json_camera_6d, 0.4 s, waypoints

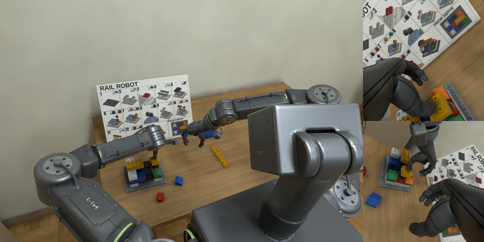R 47 88 883, -4 76 65, -95 -22 21, 41, tips 13 13 105, 20 66 105, 5 67 105, -8 34 55, -18 33 50. L -114 128 911, -3 76 64, 33 62 -72, 40, tips 12 -13 104, 20 -66 105, 5 -66 105, -8 -34 56, -18 -33 50. Base. Camera 789, 4 -76 -64
{"right": {"position": [0.047, 0.088, 0.883], "rotation": [-0.303, 0.607, -0.734, -0.952, -0.225, 0.207], "gripper": 0.041, "thumb": [0.013, 0.013, 0.105], "index": [0.020, 0.066, 0.105], "middle": [0.005, 0.067, 0.105], "ring": [-0.008, 0.034, 0.055], "little": [-0.018, 0.033, 0.050]}, "left": {"position": [-0.114, 0.128, 0.911], "rotation": [0.945, -0.185, 0.271, 0.326, 0.617, -0.716], "gripper": 0.040, "thumb": [0.012, -0.013, 0.104], "index": [0.020, -0.066, 0.105], "middle": [0.005, -0.066, 0.105], "ring": [-0.008, -0.034, 0.056], "little": [-0.018, -0.033, 0.050]}, "base": [0.000, 0.000, 0.000]}

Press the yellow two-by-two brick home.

{"right": {"position": [0.046, 0.088, 0.885], "rotation": [-0.303, 0.607, -0.735, -0.952, -0.223, 0.209], "gripper": 0.041, "thumb": [0.013, 0.013, 0.105], "index": [0.019, 0.066, 0.105], "middle": [0.005, 0.067, 0.105], "ring": [-0.008, 0.034, 0.055], "little": [-0.018, 0.033, 0.049]}, "left": {"position": [-0.114, 0.120, 0.902], "rotation": [0.944, -0.184, 0.273, 0.327, 0.620, -0.713], "gripper": 0.042, "thumb": [0.013, -0.012, 0.104], "index": [0.020, -0.066, 0.105], "middle": [0.005, -0.065, 0.105], "ring": [-0.008, -0.034, 0.055], "little": [-0.018, -0.033, 0.050]}, "base": [0.000, 0.000, 0.000]}
